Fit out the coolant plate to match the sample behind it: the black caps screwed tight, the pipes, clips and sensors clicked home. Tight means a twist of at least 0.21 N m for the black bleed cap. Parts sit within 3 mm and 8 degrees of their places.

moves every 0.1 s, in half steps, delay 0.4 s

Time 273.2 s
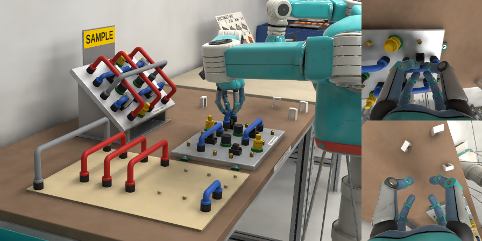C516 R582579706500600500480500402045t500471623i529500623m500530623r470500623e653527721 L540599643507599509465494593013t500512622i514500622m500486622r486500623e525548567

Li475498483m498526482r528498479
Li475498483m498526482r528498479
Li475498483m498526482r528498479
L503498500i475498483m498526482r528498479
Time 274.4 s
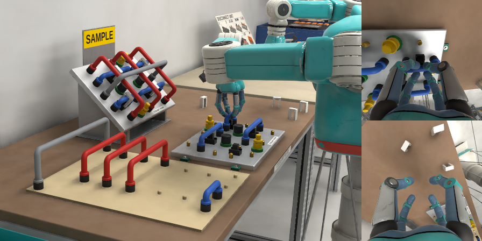C516 R582579706500600500480500402045t500471623i529500623m500530623r470500623e653527721 L540601643507599509465494594013t500512622i514500622m500486622r486500623e525548567

Lt499486492i476498483m498526482r528498479
L503506500i476498484m498525483r528498479
L503506500i476498484m498525483r528498479
L503508500i476498484m498525483r528498479
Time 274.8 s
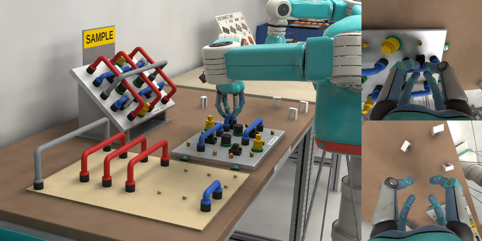C516 R582579706500600500480500402045t500471623i529500623m500530623r470500623e653527721 L540601643507599509465494594013t500512622i514500622m500486622r486500623e525549567

L503510500i476498484m498525483r528498479
Li476498484m498525483r528498479
Li476498484m498525483r528498479
Li476498484m498526483r528498479
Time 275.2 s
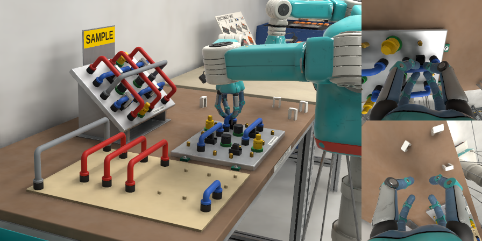C516 R582579706500600500480500402045t500471623i529500623m500530623r470500623e653527721 L540601643506599509465494594013t500512622i514500622m500486622r486500623e525549567

Li476498484m498526483r528498479
Li476498484m498526483r528498479
L503506500i476498484m498526483r528498479
L501504501i476498484m498526483r528498479
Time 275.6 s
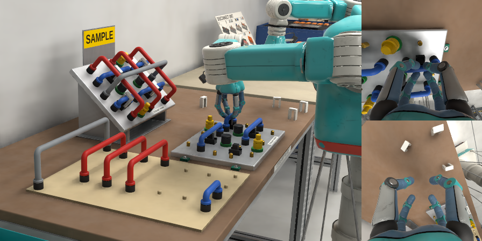C516 R582579706500600500480500402045t500471623i529500623m500530623r470500623e653527721 L540601643506599509465494594013t500512622i514500622m500486622r486500623e525549567

L501500501t499486493i476498484m498526483r528498479
L503498500t499486493i476498484m498526483r528498479
L503494500i476498484m498526483r528498479
L503492500t499487493i476497485m498525483r528498479
